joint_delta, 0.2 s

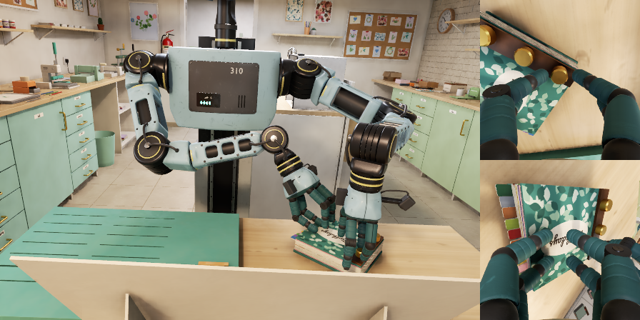R joints 44 -10 -75 88 20 -71 33, 392 249 59, 40 51 -76, 47 60 65, 14, tips 19 -15 131, 19 15 131, -19 15 131, -19 -15 131. L joints 57 54 -58 95 -109 95 24, 494 288 63, 0 -1 -100, 98 -20 1, 26, tips 19 21 131, 19 -21 131, -19 -56 131, -19 56 131. Torso joints 684. Base. Camera 1062 39 441, -94 2 -33, 0 100 4

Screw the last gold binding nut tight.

R496501494489500507498520t500479504i500500500m500499500r500480503 L494473522469480513803499t500501500i500500500m500500500r500500500 T499 B500500500
